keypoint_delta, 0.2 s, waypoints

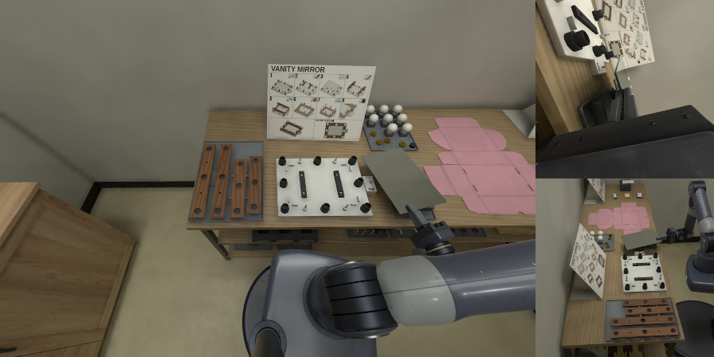R 464 622 276, -23 4 97, -3 -100 4, 3. Base. Camera 1515, 0 85 53, 100 0 0

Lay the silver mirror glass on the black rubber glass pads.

R507494511454500484454509484 B500500500
